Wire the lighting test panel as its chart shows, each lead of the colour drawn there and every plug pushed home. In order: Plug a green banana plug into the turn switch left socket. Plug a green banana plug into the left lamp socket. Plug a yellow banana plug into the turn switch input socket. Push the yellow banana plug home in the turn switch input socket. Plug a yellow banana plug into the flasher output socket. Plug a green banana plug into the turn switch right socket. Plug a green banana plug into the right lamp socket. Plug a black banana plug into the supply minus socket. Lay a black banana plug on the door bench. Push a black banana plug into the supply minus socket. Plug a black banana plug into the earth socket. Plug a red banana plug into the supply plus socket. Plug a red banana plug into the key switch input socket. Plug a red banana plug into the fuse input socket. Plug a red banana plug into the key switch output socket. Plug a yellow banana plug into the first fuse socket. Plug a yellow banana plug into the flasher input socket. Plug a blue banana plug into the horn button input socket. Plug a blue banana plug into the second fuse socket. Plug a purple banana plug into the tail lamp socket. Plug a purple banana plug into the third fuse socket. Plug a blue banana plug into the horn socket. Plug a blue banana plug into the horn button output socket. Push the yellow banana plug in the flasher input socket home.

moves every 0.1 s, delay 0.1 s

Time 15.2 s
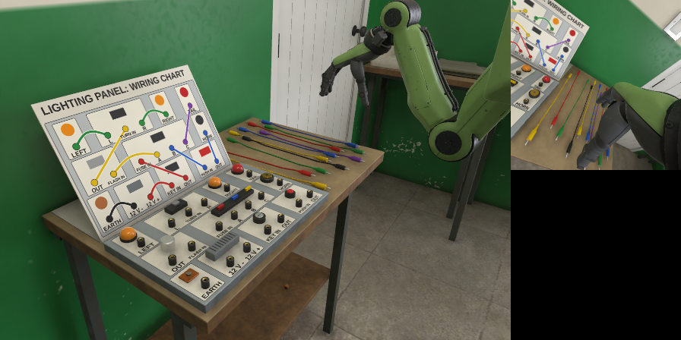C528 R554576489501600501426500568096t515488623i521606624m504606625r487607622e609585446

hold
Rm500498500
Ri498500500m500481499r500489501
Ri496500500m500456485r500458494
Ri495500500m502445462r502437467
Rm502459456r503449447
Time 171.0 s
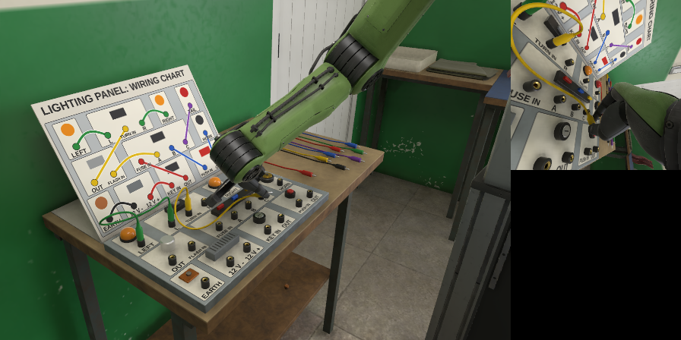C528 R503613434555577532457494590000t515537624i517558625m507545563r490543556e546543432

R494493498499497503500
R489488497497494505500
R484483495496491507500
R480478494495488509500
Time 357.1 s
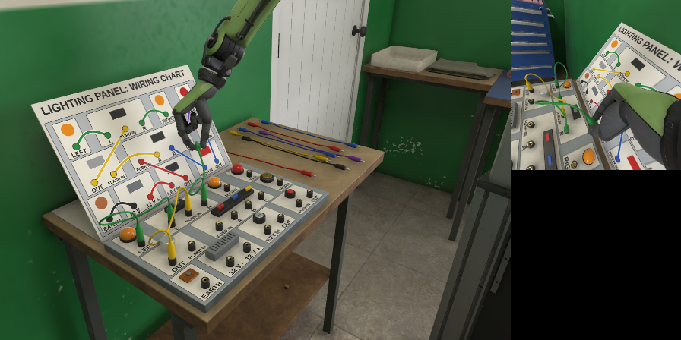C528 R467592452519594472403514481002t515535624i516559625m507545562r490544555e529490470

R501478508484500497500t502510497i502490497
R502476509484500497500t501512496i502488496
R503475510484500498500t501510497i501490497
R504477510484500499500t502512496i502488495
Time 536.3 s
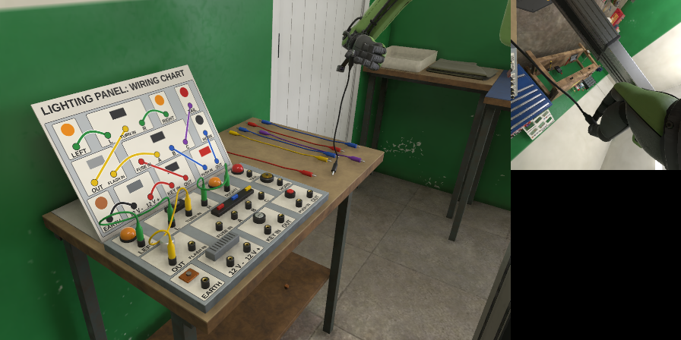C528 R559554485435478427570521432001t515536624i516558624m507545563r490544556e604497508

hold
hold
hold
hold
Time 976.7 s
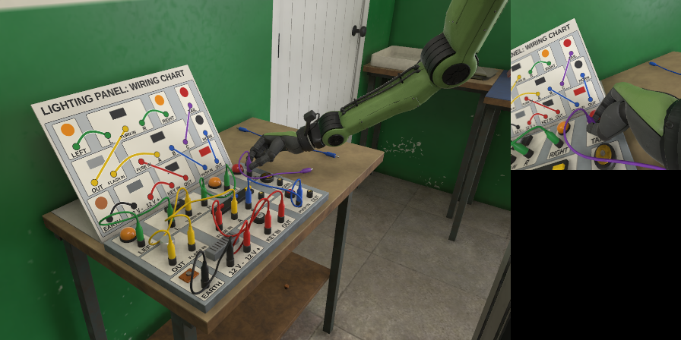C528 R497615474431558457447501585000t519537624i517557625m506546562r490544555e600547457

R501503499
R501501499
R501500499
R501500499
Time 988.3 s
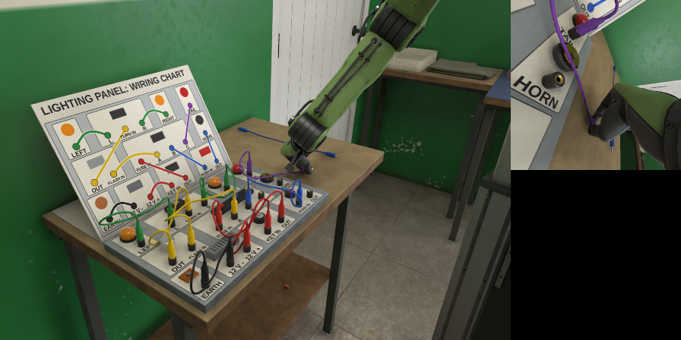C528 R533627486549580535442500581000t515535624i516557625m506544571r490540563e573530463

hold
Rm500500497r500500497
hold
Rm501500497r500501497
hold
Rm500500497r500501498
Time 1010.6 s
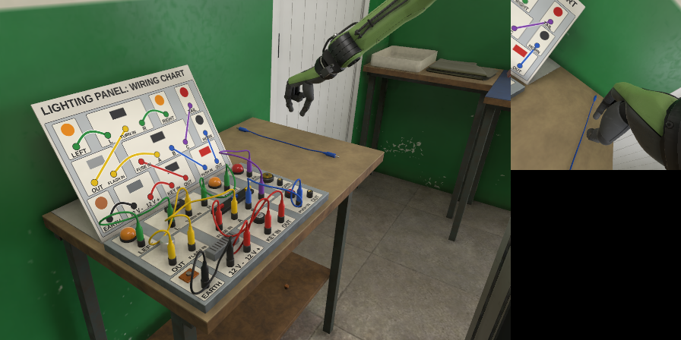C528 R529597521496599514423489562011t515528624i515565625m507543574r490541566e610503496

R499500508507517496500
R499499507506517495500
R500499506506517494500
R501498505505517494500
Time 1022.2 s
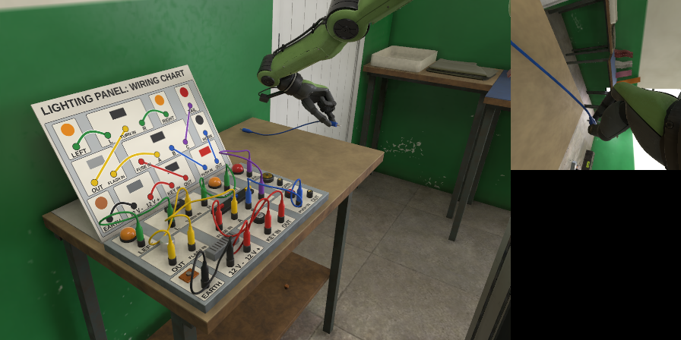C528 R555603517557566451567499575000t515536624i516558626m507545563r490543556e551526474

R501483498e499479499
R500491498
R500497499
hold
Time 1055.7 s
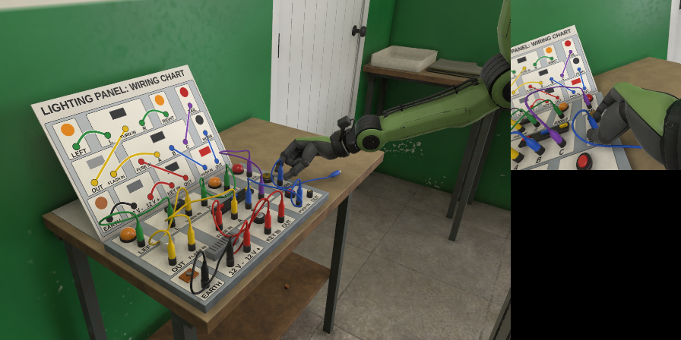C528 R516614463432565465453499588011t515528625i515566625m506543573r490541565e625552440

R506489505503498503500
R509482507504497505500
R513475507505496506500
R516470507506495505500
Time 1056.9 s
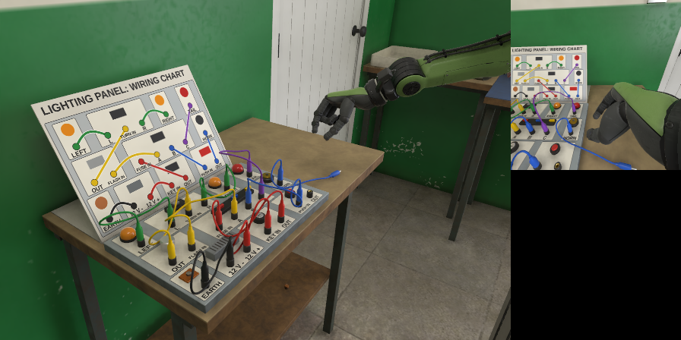C528 R541591471453583471436491576012t515528625i515566625m506544574r490541565e653533463

R533500508507500483500
R534501509507501482500
R535501509506502482500
R536501509506503483500
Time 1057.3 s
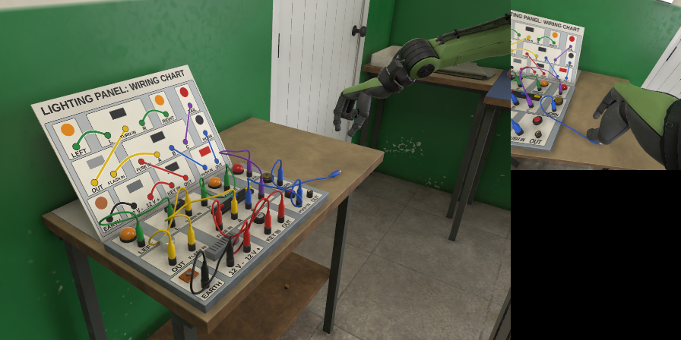C528 R555592475476595480435500576012t515528625i515566625m506544574r490541565e657524472

R537501509506504483500
R537501509506504483500
R538500510507505483500
R538500511507506483500
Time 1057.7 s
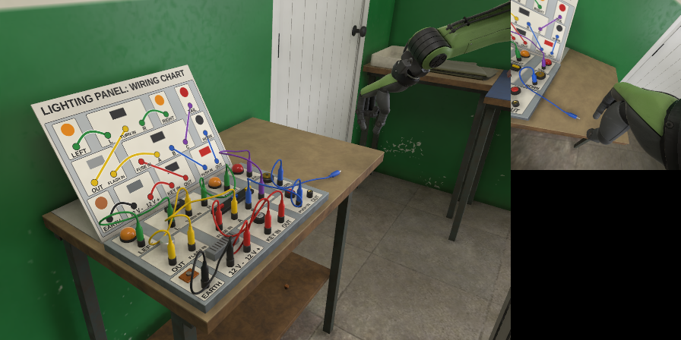C528 R572593479500599489440509580012t515528625i515566625m506544574r490541565e659517477

R537500510506507484500
R537500510506508484500
R538499510507508484500
R538498511507508484500
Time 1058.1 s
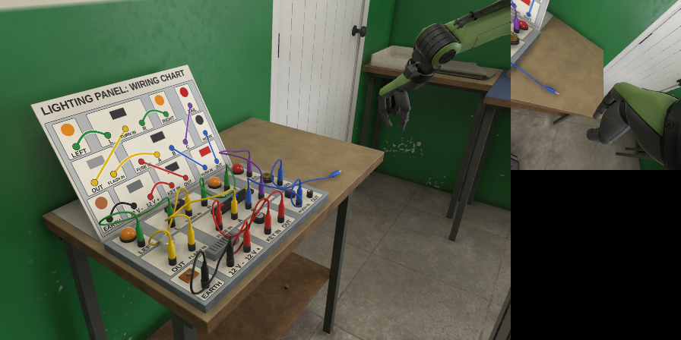C528 R589593484523597497452514586012t515528625i515566625m506544574r490541565e661512480

R538498511507509485500
R538499511507510485500
R539499510506510485500
R538500510506510486500
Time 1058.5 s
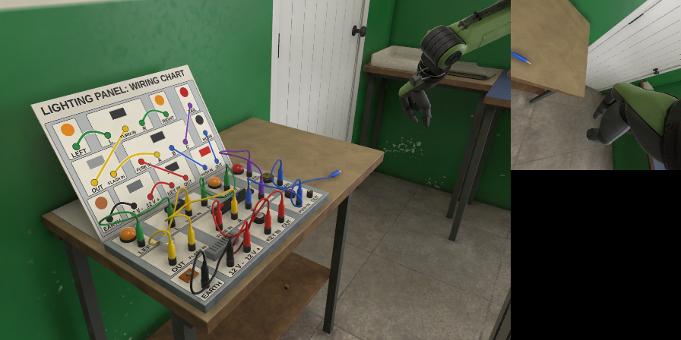C528 R607592490544590502467514593012t515528625i515566625m506544574r490541565e663510480

R537499510507510486500
R537498509507511486500
R537498509507511487500
R537499509507511487500
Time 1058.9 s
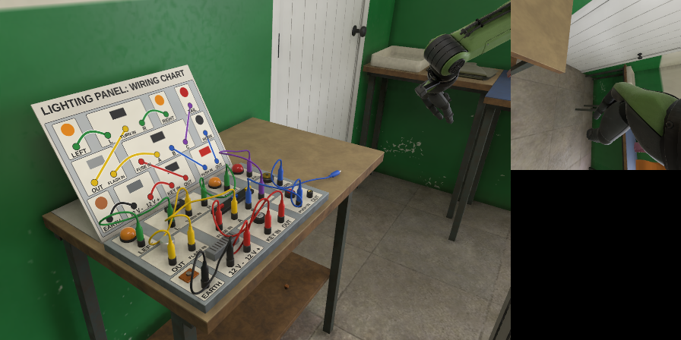C528 R624592494562579501484510598012t515528625i515566625m506544574r490541565e664511478

R535501508507511488500
R531502507506510490500
R526502506505508492500
R521502504504507493500
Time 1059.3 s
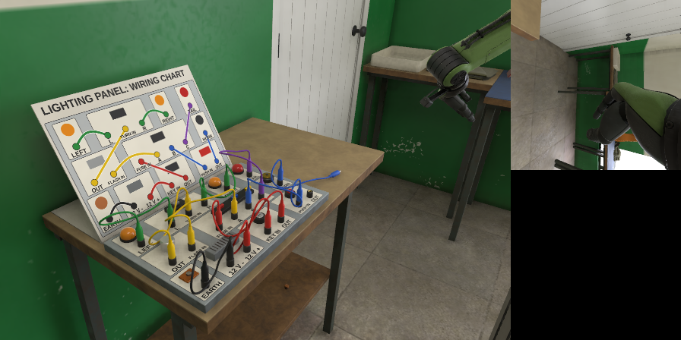C528 R640592497574567498502502600012t515528625i515566625m506544574r490541565e665512476

R514502502503505495500
R508501501502503498500
R503500501501501499500
hold
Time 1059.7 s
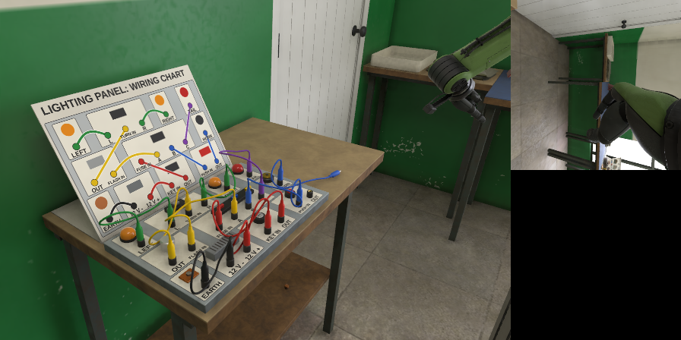C528 R647593499578562494509497600012t515528625i515566625m506544574r490541565e666513474

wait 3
R499500499
hold
hold
R500500500500500500500
hold
hold
B500500502
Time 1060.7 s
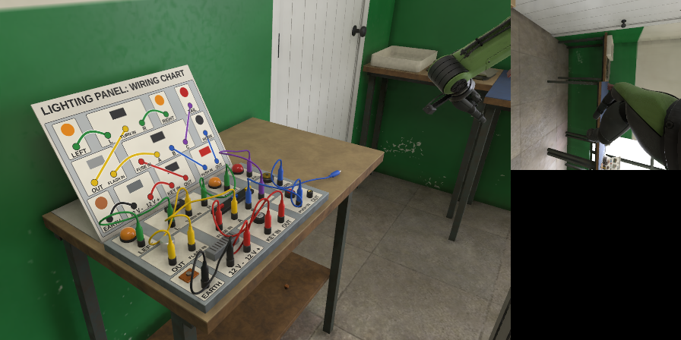C528 R648593499579561494510497599012t515528625i515566625m506544574r490541565e666513474

B500500510
B500500521
R499500500 B500500533
R498500500 B500500543
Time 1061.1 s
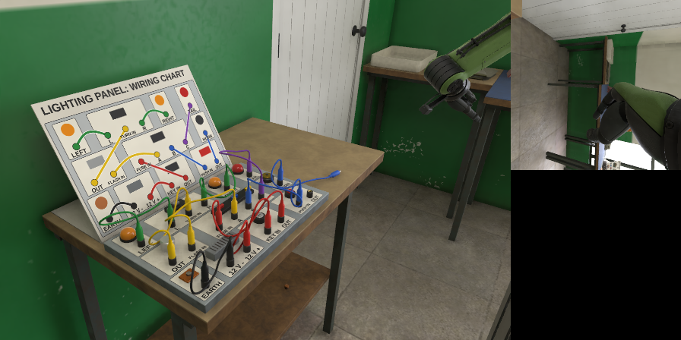C528 R643593500579561497506497600012t515528625i515566625m506544574r490541565e663513475

B500500552
B500500561
B500500567
R499500499 B500500573
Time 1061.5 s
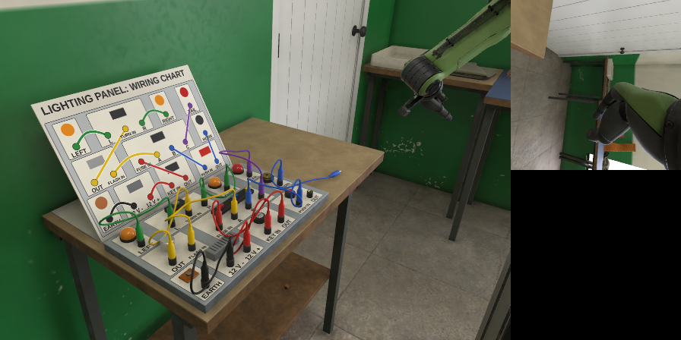C528 R623593502578561510489497599012t515528625i515566625m506544574r490541565e648513481

B500500577
B500500580
R500499500 B500500580
B500500579
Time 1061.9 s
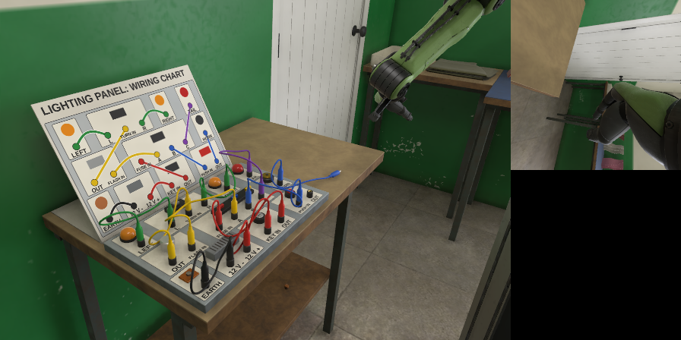C528 R595593500574561528467497594012t515528625i515566625m506544574r490541565e625514485

B500500577
B500500573
B500500567
B500500560
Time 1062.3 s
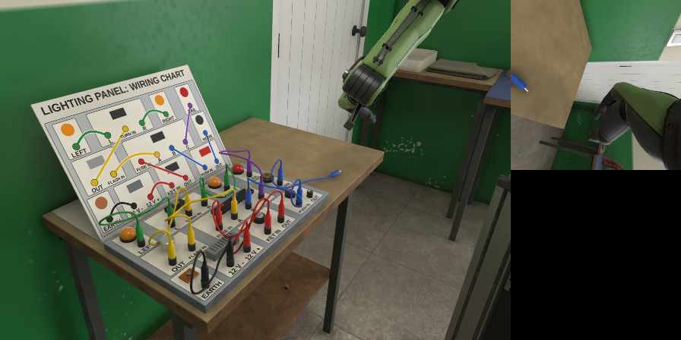C528 R569593492566561544447497585012t515528625i515566625m506544574r490541565e601513484

B500500553
R501500500 B500500543
B500500533
B500500522
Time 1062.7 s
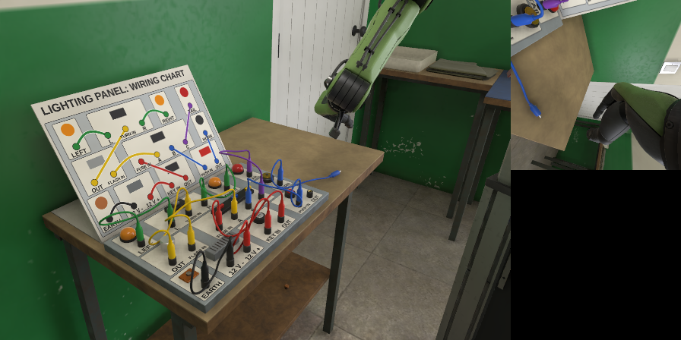C528 R553593483559561553435497576012t515528625i515566625m506544574r490541565e585513480

R501500500 B500500510
R502500501
hold
R500500500
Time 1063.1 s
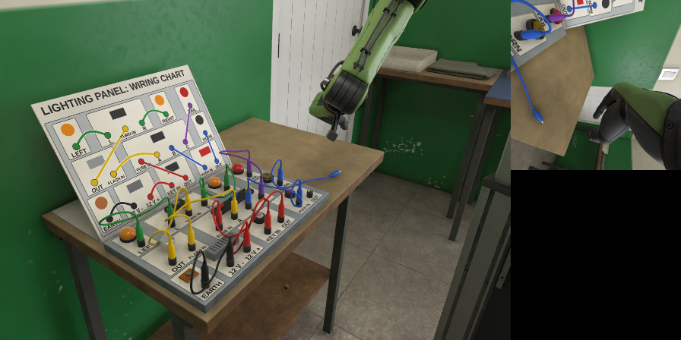C528 R551593481557561554433497574012t515528625i515566625m506544574r490541565e581513478

hold
hold
hold
R500501500
R500505500e500505500
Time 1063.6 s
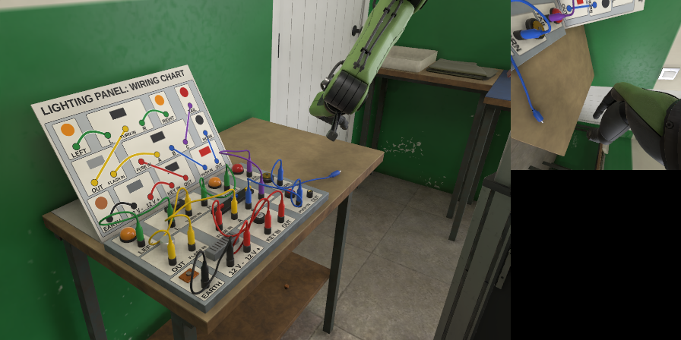C528 R551593481557561554433497574012t515528625i515566625m506544574r490541565e581513478

R500513500e500513500
R500520499e500520500
R500526499e501525499
R501529499e502526498
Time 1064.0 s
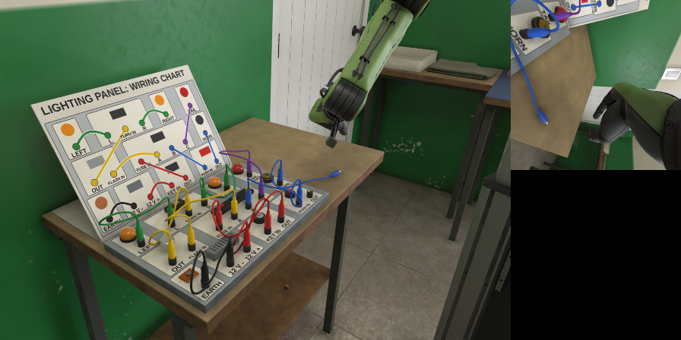C528 R551598482557561554433497574012t515528625i515566625m506544574r490541565e581518478

R501526500e501524499
R501524499e501523499
R501523499e500523500
R500523499e500523500
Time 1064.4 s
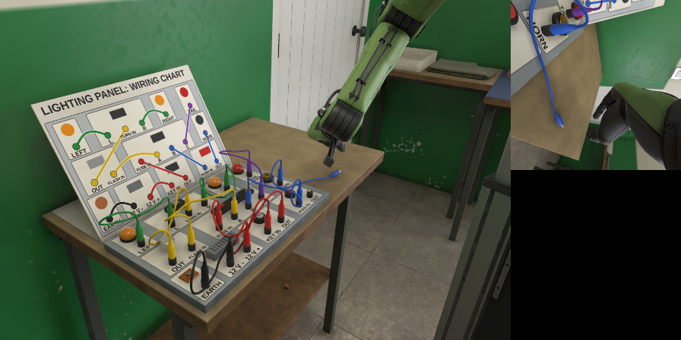C528 R551609482558562554433498574012t515528625i515566625m506544574r490541565e581529478

R500520499e499521501
R500514499e499516502
hold
hold
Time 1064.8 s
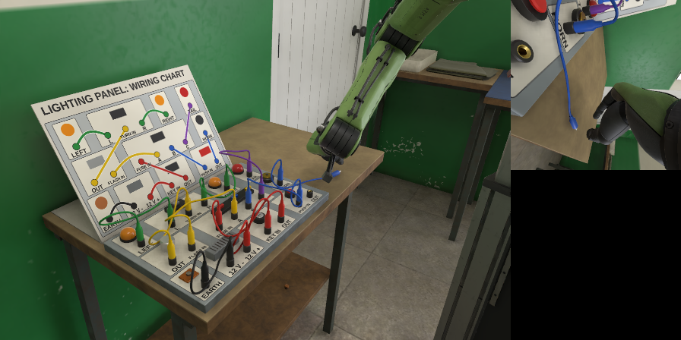C528 R551618481557561554433497574012t515528625i515566625m506544574r490541565e581538478

hold
R500500500
hold
R500501500
R501503501
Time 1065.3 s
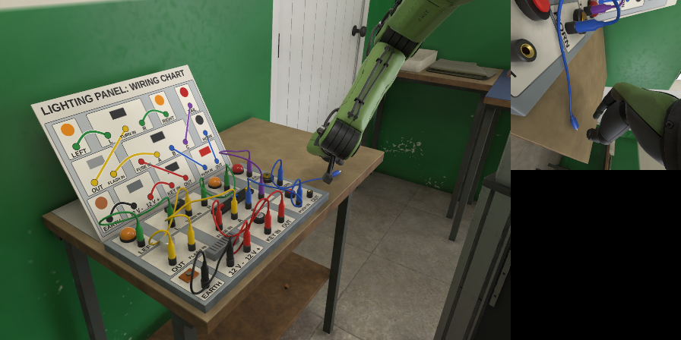C528 R551618481557561554433497574012t515528625i515566625m506544574r490541565e581538478

R501506501499501500500
R502512501498502501500
R502516502496502502500
R502516503495501503500
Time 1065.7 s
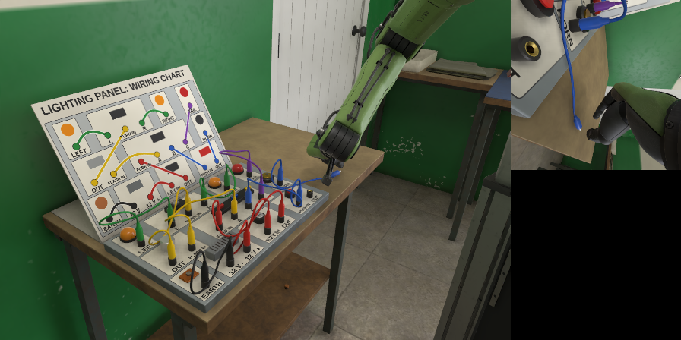C528 R551621482558562553434498575012t515528625i515566625m506544574r490541565e582540478

R502513502495500504500
R502510501496500504500
R501507500496501504500
R500505500
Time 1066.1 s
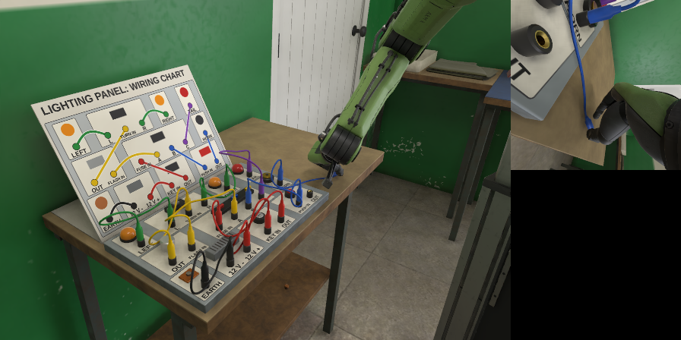C528 R552627482555569548435500576012t515528625i515566625m506544574r490541565e584540477

R500503500499500501500
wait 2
Ri500499500
hold
R500501500t501505500i500496500
Rt501506500i501495500
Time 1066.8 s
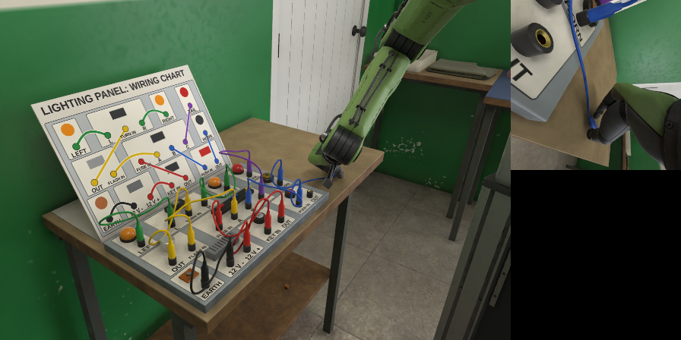C528 R552628482554571546435500576011t514528625i515566625m506544574r490541565e584539478

Rt501506500i501494500
Rt501506500i501493500
Rt501506500i501492500
Rt500506499i501491499
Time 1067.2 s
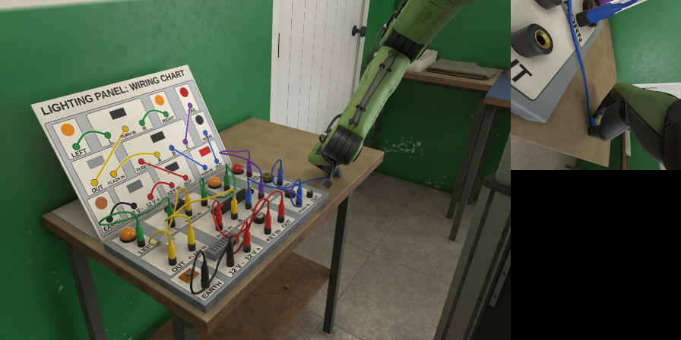C528 R551628482553571546435500576005t514534625i515564626m506544574r490541565e584539478

R501502500499500500500t500506500i501489499
Rt501507498i502488497
Rt502517493i504478491m500500497r500500498
Rt504527487i506469485r500500497
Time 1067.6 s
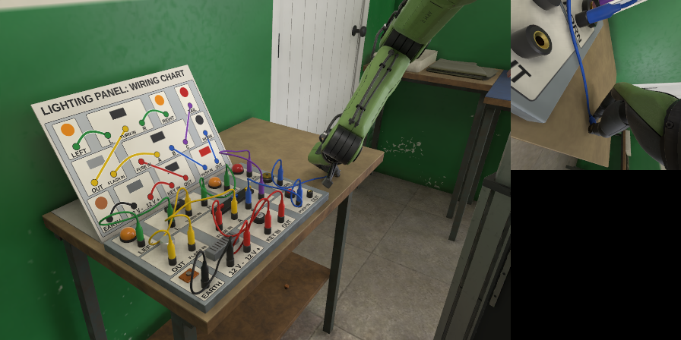C528 R551628482553571546435500576000t514537625i515561628m506544574r490541565e584539478

Rt504528486i507467484m500500497
R501502499m500500497r500500497
Rm500500497r500500497
Rm500500497
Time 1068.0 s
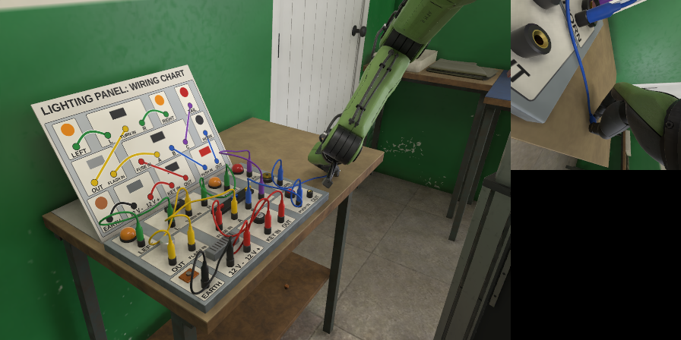C528 R551628483553571546435499576000t515539624i515560627m507544571r490541562e584539478

Rm500500497r500501497
hold
Rm500500497r500501497
hold
R501501499t504527488m500500497r500501498
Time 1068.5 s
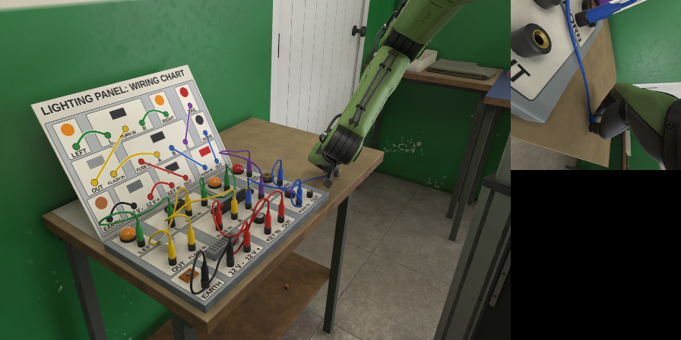C528 R551628482553571546435500576000t515539624i515560627m507544566r490542557e584539478

R501499499
R500497499500499499500
R500494498501499499500t503524489i506471487m500501499
R499492498501499499500t502517494i504479492m500501499r500501499
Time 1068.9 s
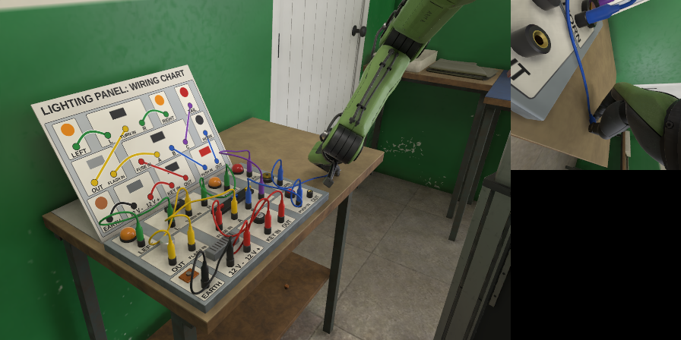C528 R551627482553571547434500575000t515538624i515559626m507544564r490543556e584539478

R499491498502498499500t502513495i503483494
R499492499
R499495499501499499500
Rt502515495
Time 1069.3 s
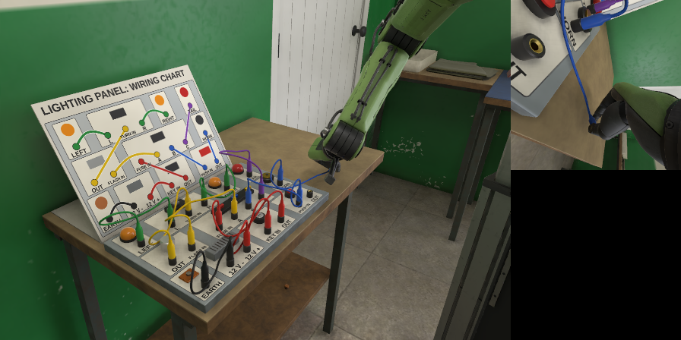C528 R551624482553569549433499574000t515537624i516559626m507545563r490544555e583537479

hold
hold
R501498500
R501493500e500492500
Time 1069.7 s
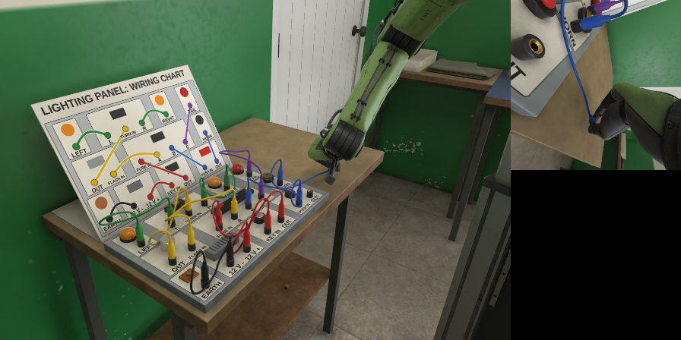C528 R551623482553569550432499574000t515537624i516559626m507545563r490544555e583537479

R500485500e500485500
R499478500e500479500
R500473500e499475502
R500472500e499474502
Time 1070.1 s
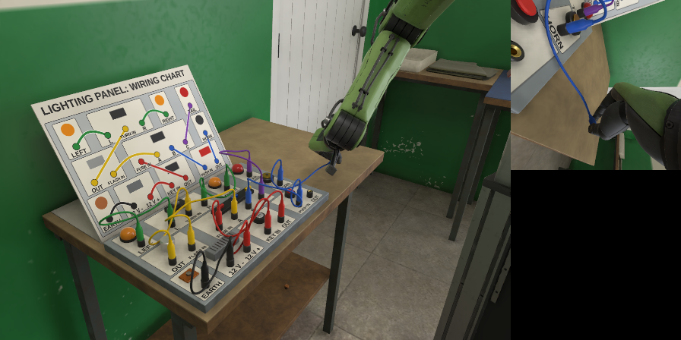C528 R551616482553569550432499574000t515537624i516559626m507545563r490544555e583532479

R500475500e499476501
R500475501e499476501
R500476500e500477501
R499477500e500478500
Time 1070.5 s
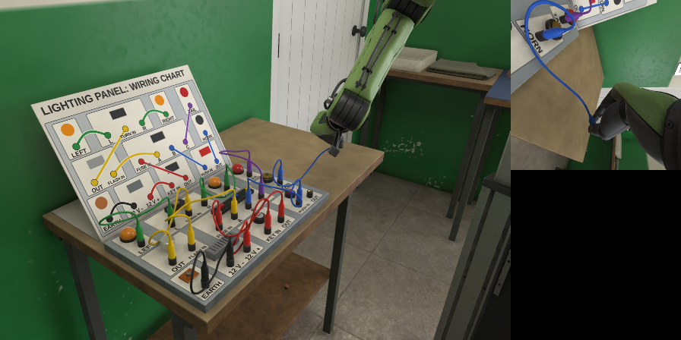C528 R551605482553569550432498573000t515537624i516559626m507545563r490544555e583521480

R500477500e500478500
R500479501e500479499
R500485501e501483498
hold
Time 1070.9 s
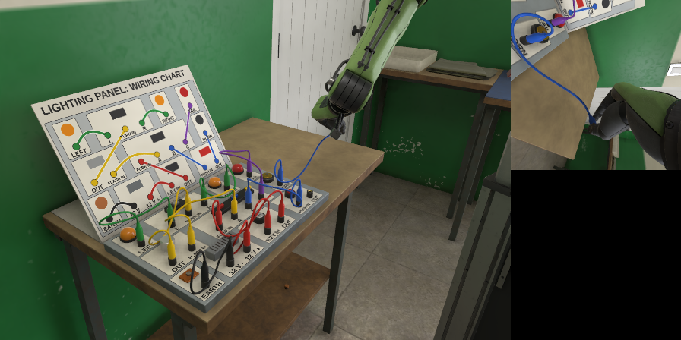C528 R551596482553568550432499574000t515537624i516559626m507545563r490544555e583511479

hold
R500500499
hold
hold
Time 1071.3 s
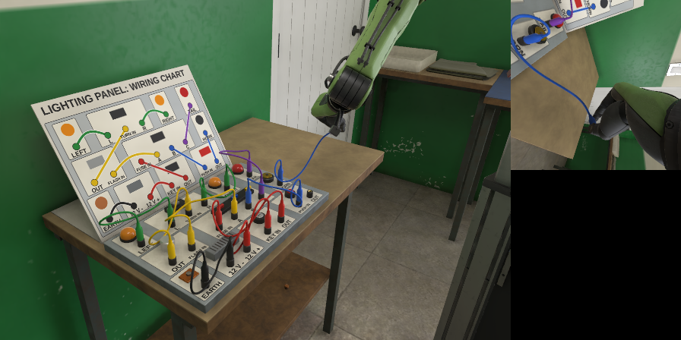C528 R551595482553569550432499574000t515537624i516559626m507545563r490544555e583509479

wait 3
R501500497498499500500
R502500494497497499500
R504499487494494498500
R506499481491492497500
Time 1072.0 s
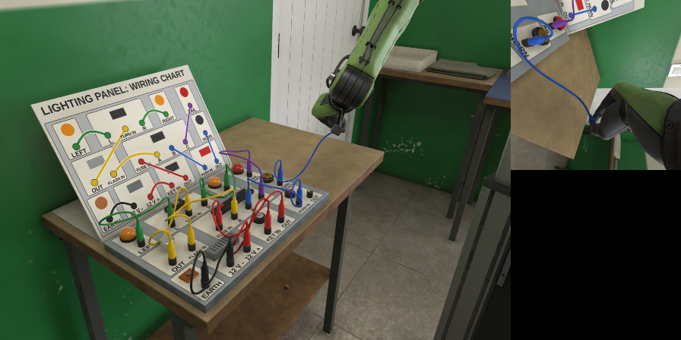C528 R551595480553570549431501572000t515537624i516559626m507545563r490544555e583508479

R507500476488490496500
R507501473486488496500
R506502471485488497500
R506504470484489498500t504516495i503482494
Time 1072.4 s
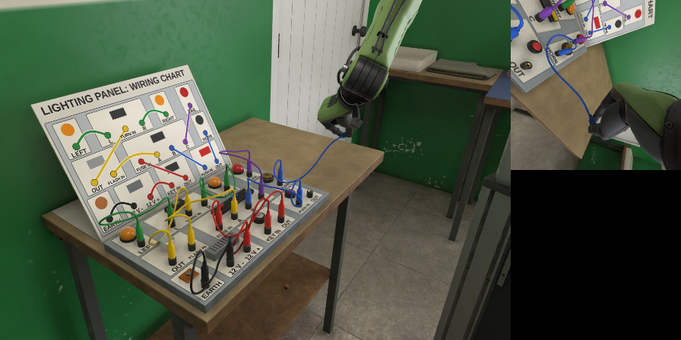C528 R554595470549575545422516560000t515537624i516559626m507545563r490544555e585505481

R505506469483490499500t503515495i502484494
R504508468483491500500t503518494i503481493
R502511468482493501500t503521492i504478491r500499501
R501514469482494502500t503524490i505476490
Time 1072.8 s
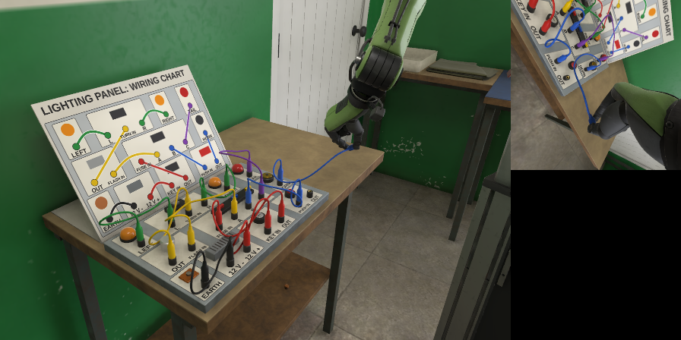C528 R555598456545583533414530541000t516537625i516559626m507545563r490544555e588502482

R500515471482495503500t503526489i503473488
R499515473481496504500t503528487i502470486
R499514475481497504500t504530487i506470486
R499513478481497505500
